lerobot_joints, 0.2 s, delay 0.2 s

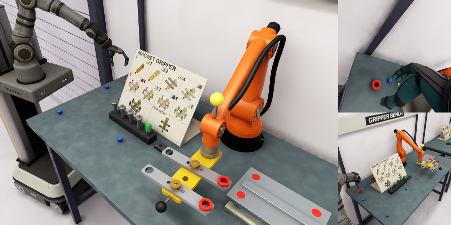R joints -60 17 -35 109 31 23 -29, 471 248 132, 0 -1 -100, 84 54 0, 54, tips 13 6 105, 18 73 105, 3 72 105. Torso joints 554. Base. Camera 1303 -804 782, -36 72 -60, 89 46 1
{"j1.pos": -60.2, "j2.pos": 16.6, "j3.pos": -35.4, "j4.pos": 109.1, "j5.pos": 30.9, "j6.pos": 22.9, "j7.pos": -28.9, "grip.pos": 67, "thumb_x.pos": 12.8, "thumb_y.pos": 6.3, "thumb_z.pos": 104.6, "index_x.pos": 17.8, "index_y.pos": 72.8, "index_z.pos": 105.2, "middle_x.pos": 3.3, "middle_y.pos": 72.4, "middle_z.pos": 105.1, "t1.pos": 553.7, "forward.pos": 0.0, "left.pos": 0.0, "turn_left.pos": 0.0}

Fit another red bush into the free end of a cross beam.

{"j1.pos": -63.6, "j2.pos": 19.3, "j3.pos": -38.2, "j4.pos": 108.5, "j5.pos": 29.1, "j6.pos": 21.1, "j7.pos": -21.8, "grip.pos": 66, "thumb_x.pos": 12.5, "thumb_y.pos": 6.9, "thumb_z.pos": 104.5, "index_x.pos": 17.8, "index_y.pos": 73.0, "index_z.pos": 105.0, "middle_x.pos": 3.1, "middle_y.pos": 72.8, "middle_z.pos": 105.0, "t1.pos": 553.7, "forward.pos": 0.1, "left.pos": 0.2, "turn_left.pos": 0.0}
